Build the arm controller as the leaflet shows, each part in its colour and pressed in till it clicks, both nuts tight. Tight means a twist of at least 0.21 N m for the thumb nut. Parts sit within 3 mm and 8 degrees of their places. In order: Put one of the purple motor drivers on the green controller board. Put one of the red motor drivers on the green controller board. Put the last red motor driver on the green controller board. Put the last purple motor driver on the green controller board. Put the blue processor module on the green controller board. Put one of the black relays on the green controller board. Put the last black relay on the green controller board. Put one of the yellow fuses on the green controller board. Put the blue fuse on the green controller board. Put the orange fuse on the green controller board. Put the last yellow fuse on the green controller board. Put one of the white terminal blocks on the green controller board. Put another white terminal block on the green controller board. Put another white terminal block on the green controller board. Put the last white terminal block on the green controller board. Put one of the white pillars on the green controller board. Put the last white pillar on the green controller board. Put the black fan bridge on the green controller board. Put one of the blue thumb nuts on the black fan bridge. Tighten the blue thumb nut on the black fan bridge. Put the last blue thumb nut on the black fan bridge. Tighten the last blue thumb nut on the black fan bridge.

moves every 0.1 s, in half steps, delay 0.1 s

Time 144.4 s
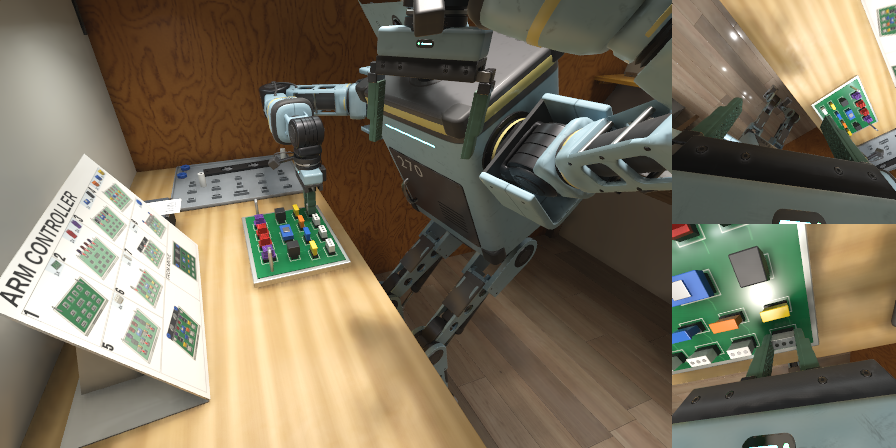C533 R485617442500600500468500595029e456560514 L528539348500600500416500554110e581517302

hold
R500500500
hold
hold
hold
R500500500500500500510
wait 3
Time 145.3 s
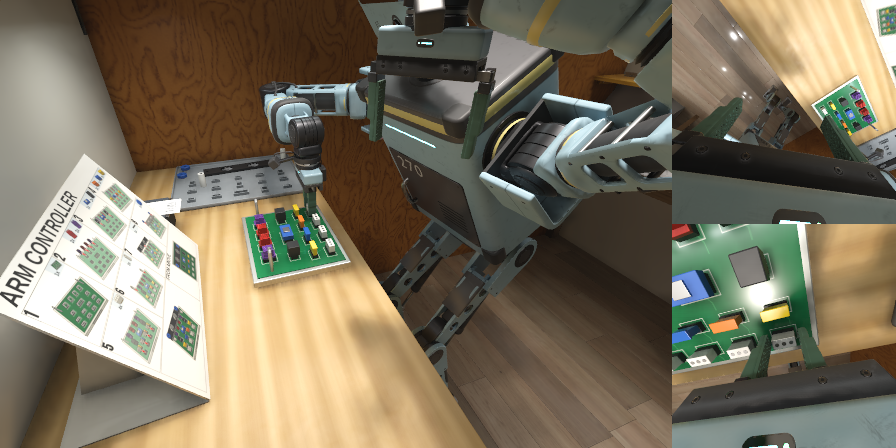C533 R485617442500600500468500595039e457560514 L528539348500600500416500554110e581517302

hold
R500490500
R500476500
R497456501500502500500
R492440502500506500500
R464448519500516500500
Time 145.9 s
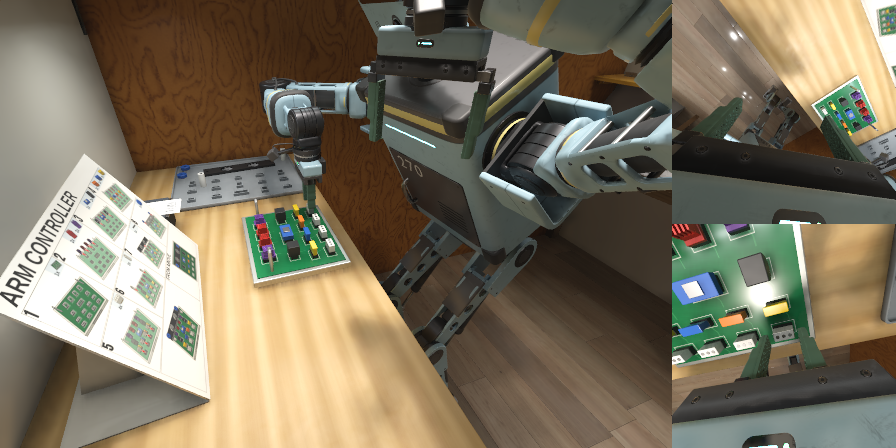C533 R485610442500600500469500595039e456557514 L528539348500600500416500554110e581517302

R430468539501528498500
R412486552501536498500
R408496554500536500497e534494567
R406500553502536501500
R405500552502538501500
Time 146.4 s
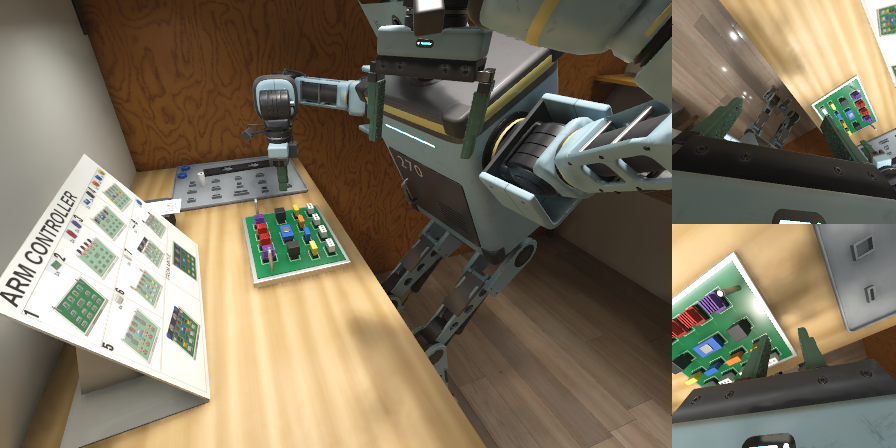C533 R464603454501600500497500600039e463553529 L528539348500600500416500554110e581517302

R406500553502538501500
R405500555501536503500
R405500555501536503496
R406500553500536500500
R406500553500538500500
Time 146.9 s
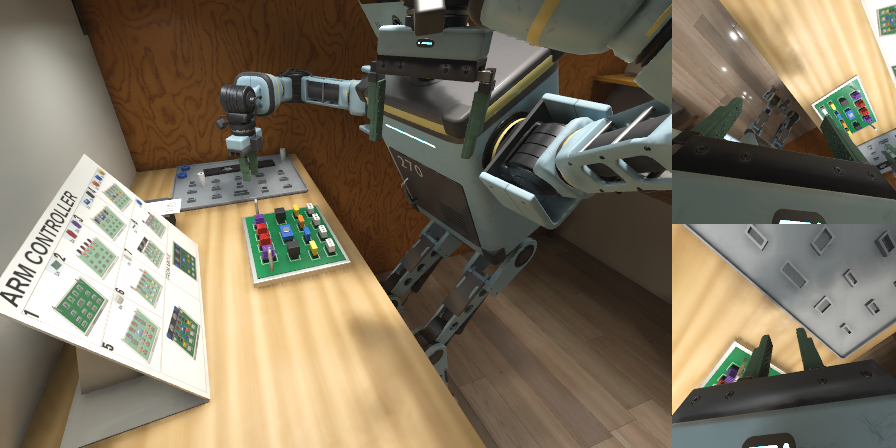C533 R438603468500600500532500595035e469554538 L528539348500600500416500554110e581517302

R405500552501538503500e497494496
R406498551501536503500e491492488
R406498551501536503500e490496485
R406500553502536501500e482498474
R407500552502536501500
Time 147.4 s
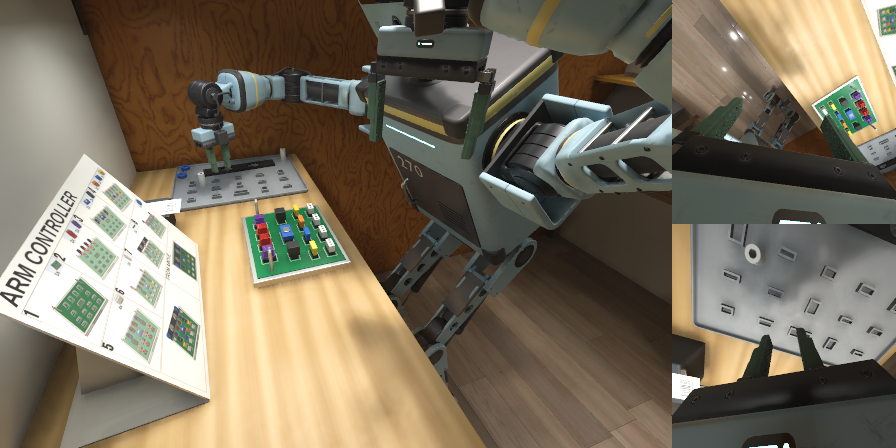C533 R412603482501600500563500578035e468553537 L528539348500600500416500554110e581517302

R412506547501536503500
R419514542501534503500
R443526528501522503500
R473538512501510503500
R492530502502504501500
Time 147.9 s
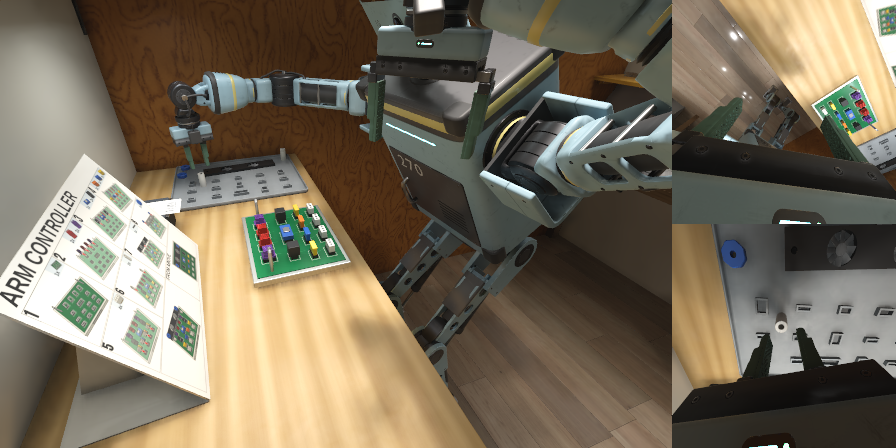C533 R392607493501600500582500557035e462554527 L528539348500600500416500554110e581516302

hold
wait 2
R500500500
hold
hold
R497518501499500502500
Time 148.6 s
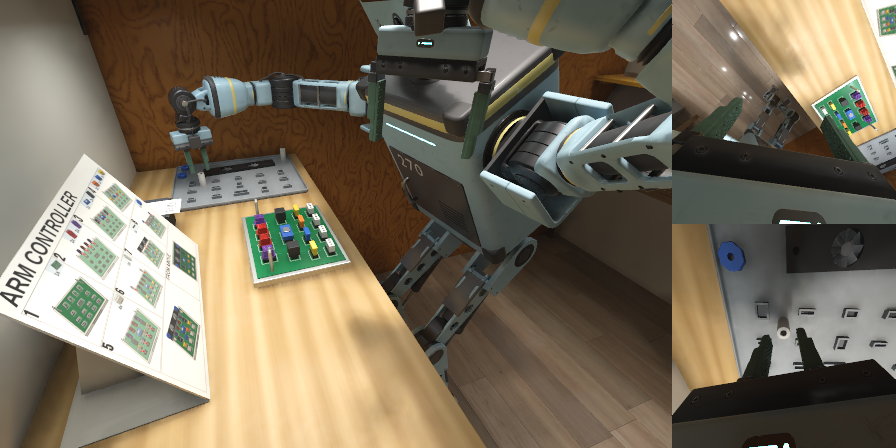C533 R392610493500600501583500556035e461556527 L528539348500600500416500554110e581516302

R496534503
R498536504
R499528502
R500516500
hold
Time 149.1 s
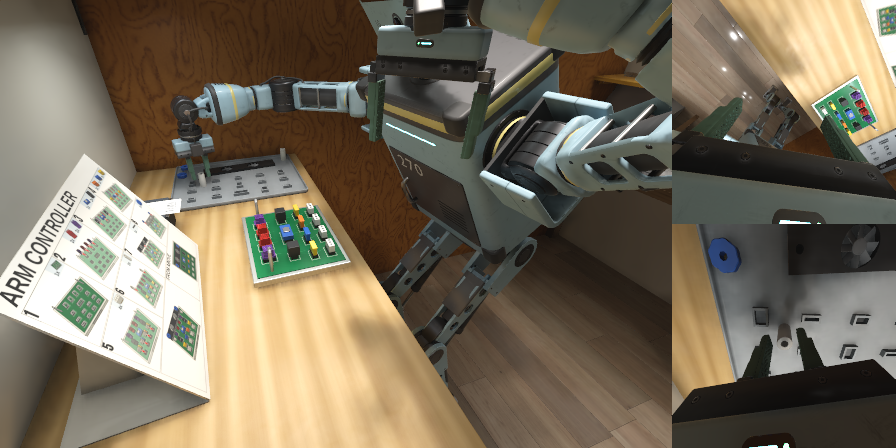C533 R391617494500600500583500556035e462558527 L528539348500600500416500554110e581516302

hold
R500500500498500499475
hold
hold
hold
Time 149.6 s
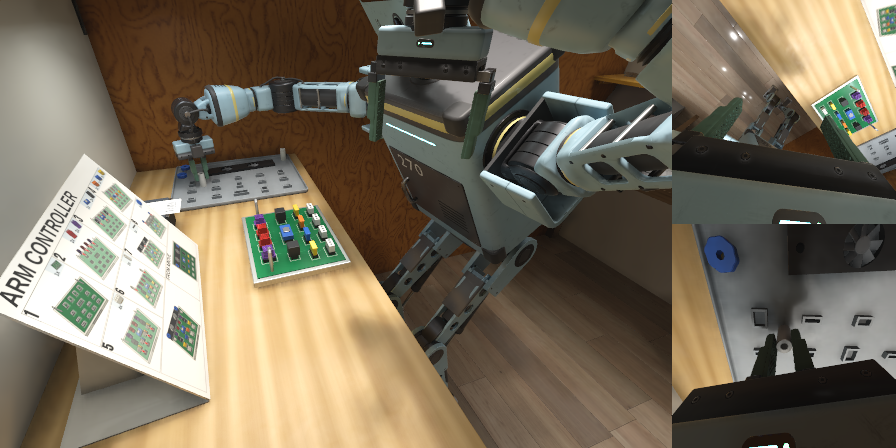C533 R391617494500600499583500556019e462559527 L528539348500600500416500554110e581516302

hold
hold
R501468498500498500500
R504438493500494500500
R516424475500484500500
R531428453500476500500
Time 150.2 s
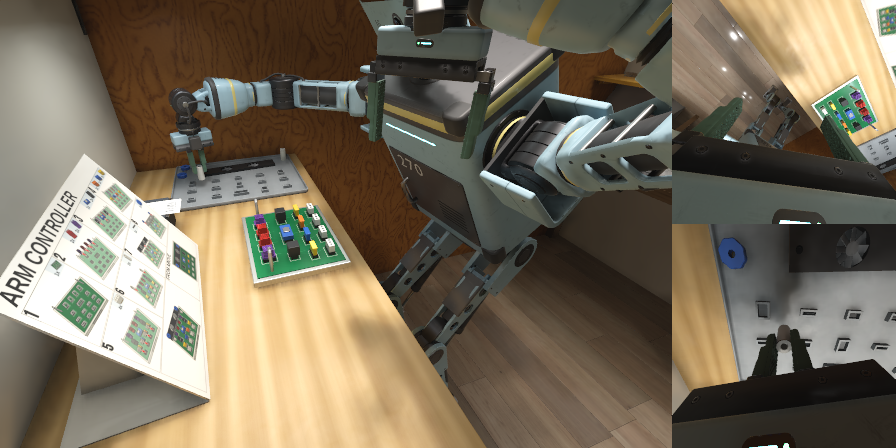C533 R392609492500600499580501559019e462556527 L528539348500600500416500554110e581516302

R544448433500472500500
R554474418500470500500e500486500
R560488412501470498500
R561490410499470497500
R559490409498470499500
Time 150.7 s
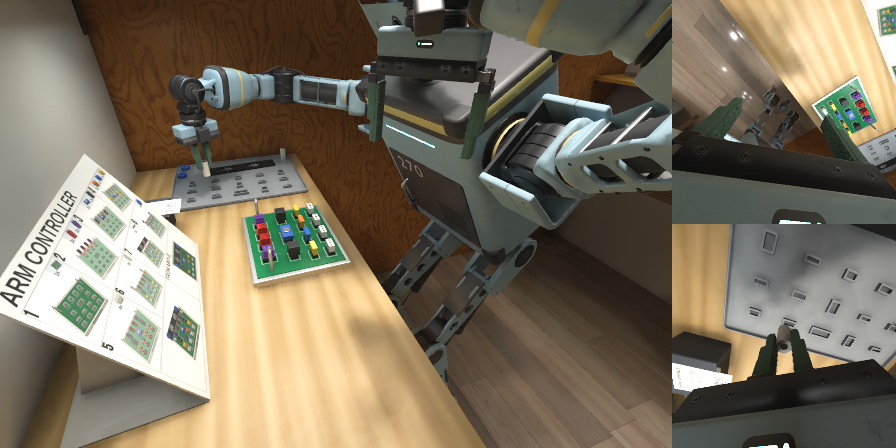C533 R406598472499600500561500579019e462552527 L528539348500600500416501554110e581517302

R558492411500470500500
R558490411500470500500
R560490412499470497500e484490459
R560492412499470497500
R558490411500470500500
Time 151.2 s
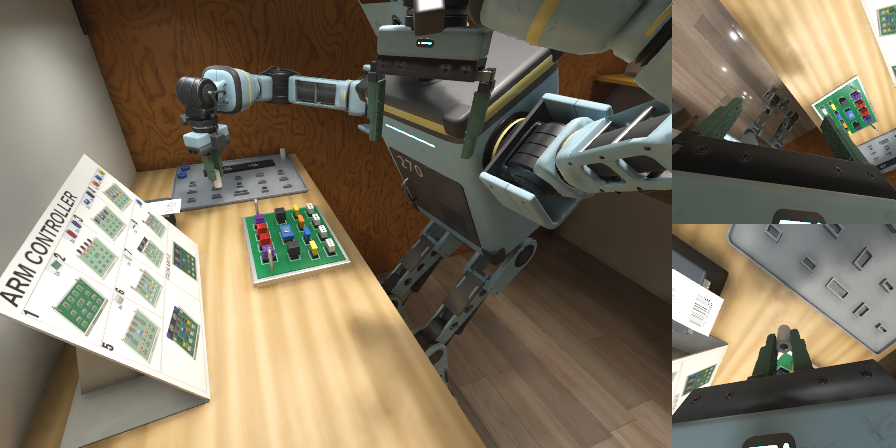C533 R423596448500600500536500593019e458551518 L528539348500600500416501554110e581517302

R560492412500470500500
R560490412500472500500
R560490412498472499500
R561490410498470499500e490490428
R560492412500470500500e493488425
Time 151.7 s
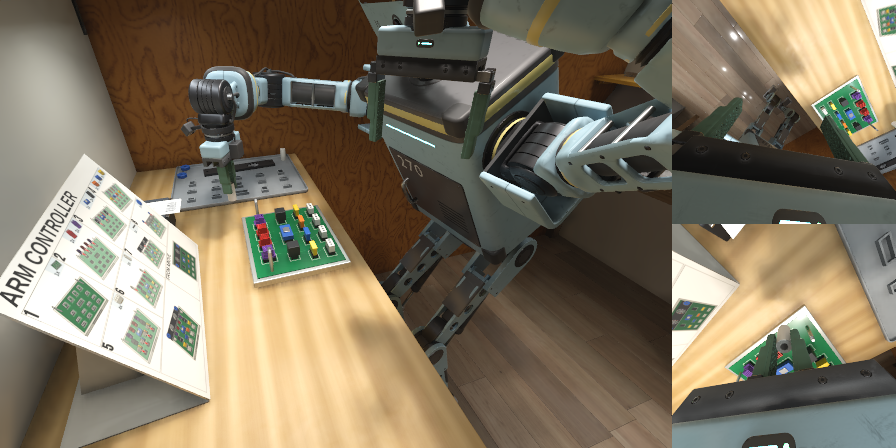C533 R440593424500600500509500600019e454549502 L528539348500600500416501554110e581517302

R558490411500470500500e497488418
R558490411500470500500e502488414
R560490412498470499500
R560492412498470499500
R560490412500470500500
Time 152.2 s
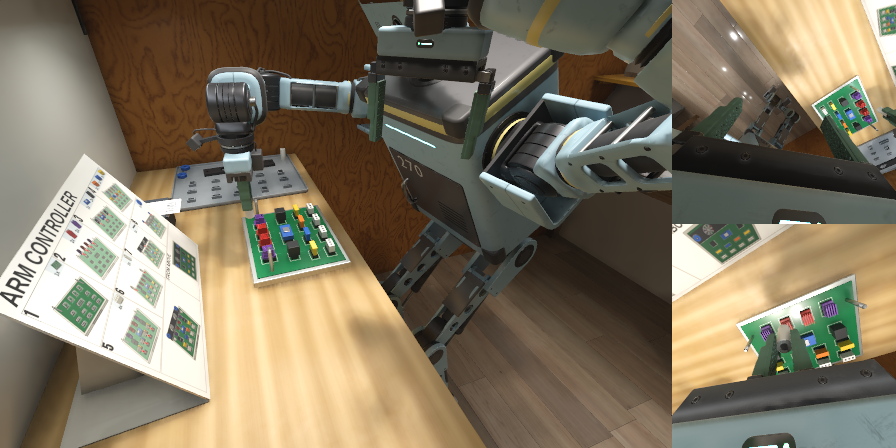C533 R457591400500600500480500598019e453546479 L528539348501600500416501554110e581517302

R557498417500472500500
R550508427500476500500
R530526455500484500500
R512536482497492501500
R502526496
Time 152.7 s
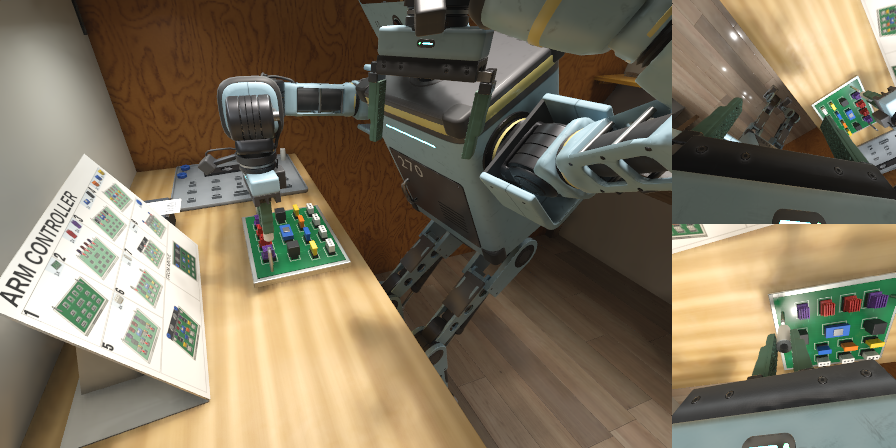C533 R469594382500600501460499592019e459547459 L528539348500600500416500554110e581517302

R500508500500500500500
hold
hold
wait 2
R497500501
R496502500498498499500
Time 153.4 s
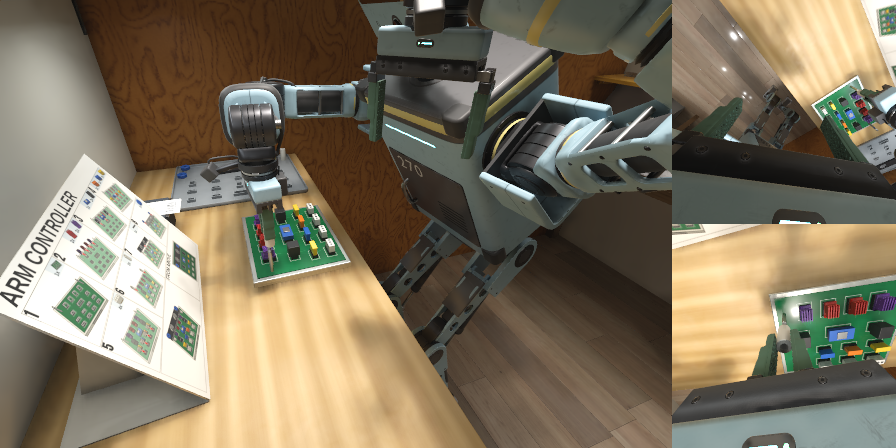C533 R469596382500600500459500591019e458549458 L528539348500600500416500554110e581517302

R496506500
R497510501
R500510500
R500508500
R500510500
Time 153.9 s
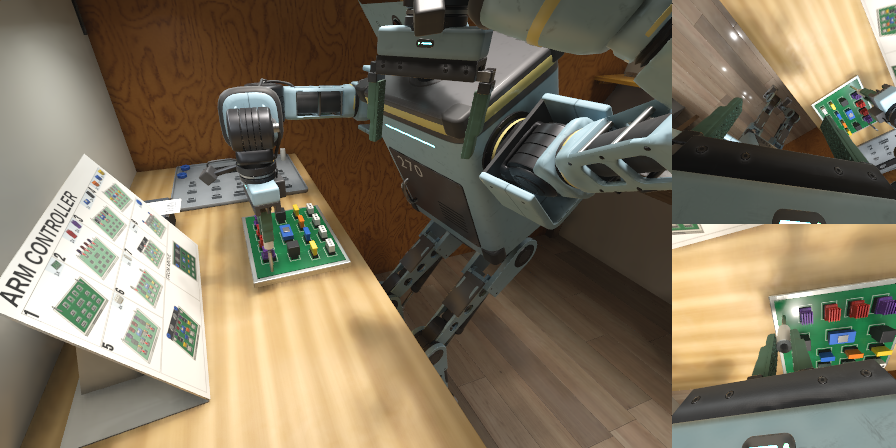C533 R468598382500600499458501591019e458550459 L528539348500600500416500554110e581517302

R500510500
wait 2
R500500500
hold
R500504500
R500518500503502499500
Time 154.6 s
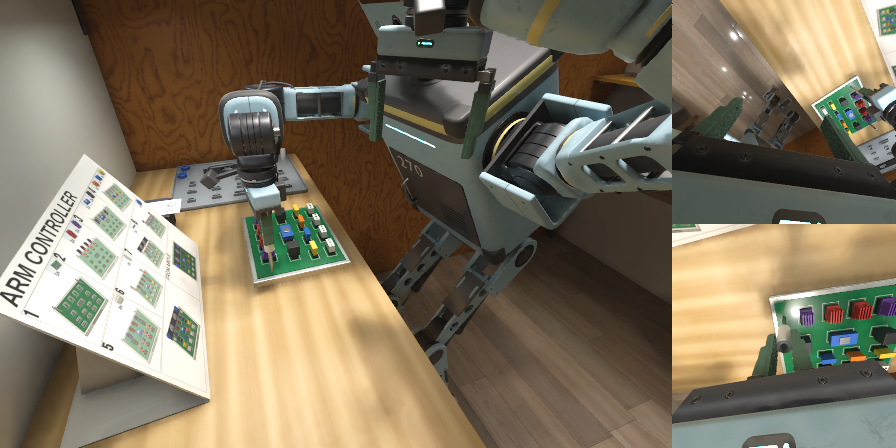C533 R468599382500600499458501591019e458551459 L528539348500600500416500554110e581517302

R500536500
R503546499
R502548501
R500540500
R500532500
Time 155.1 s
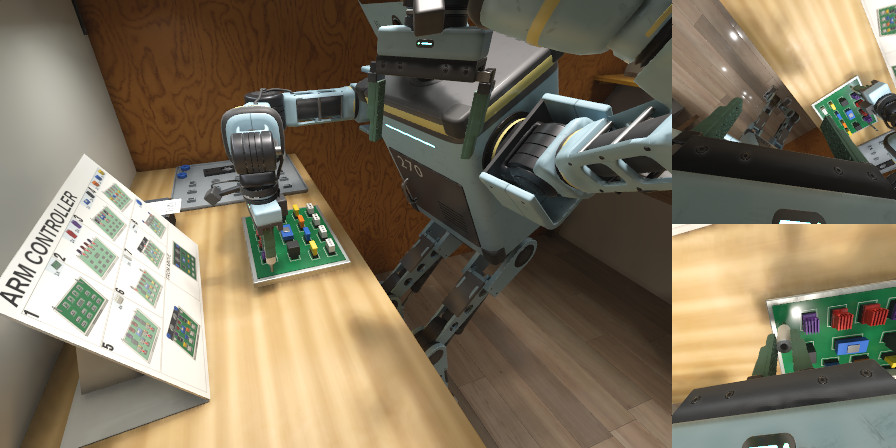C533 R468608382501600501459500591019e458555459 L528539348500600500416500554110e581517302

R500522500
R500512500
R500504500
hold
hold
R500504500500500500510
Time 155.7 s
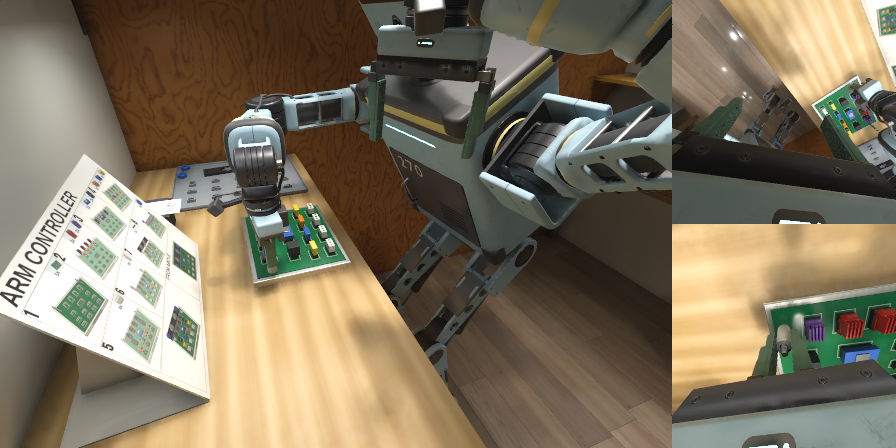C533 R468613382501600500459500591019e458558459 L528539348500600500416500554110e581517302

R500504500500500500509
hold
hold
R500492500
R500478500
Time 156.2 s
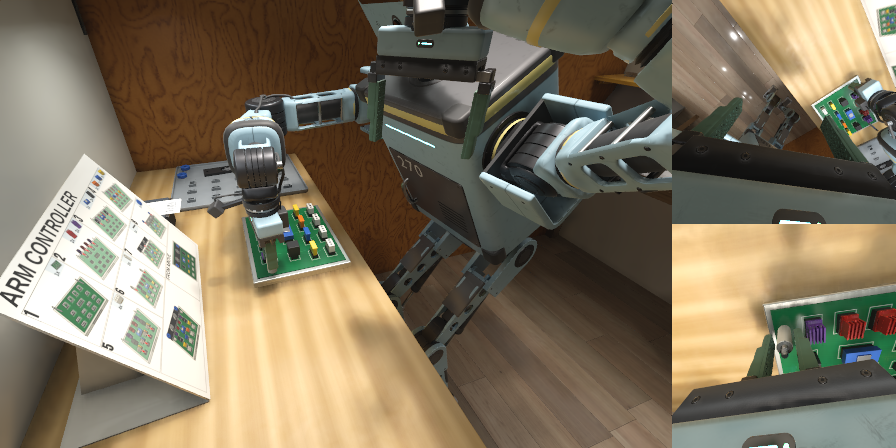C533 R468614382501600500459500591028e458558459 L528539348500600500416500554110e581517302

R500458500
R500438500
R500432500
R500438500
R500456500
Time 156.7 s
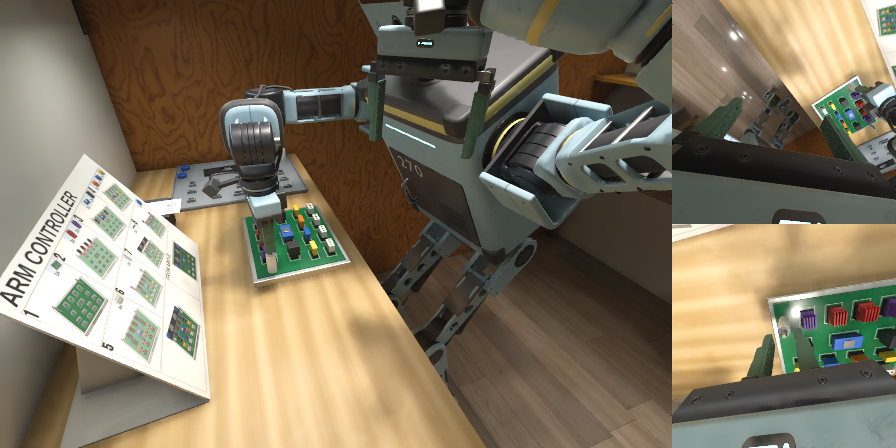C533 R468601382501600500459500591028e458552459 L528539348500600500416500554110e581517302

R500480500
hold
hold
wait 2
B498502503
B490508513
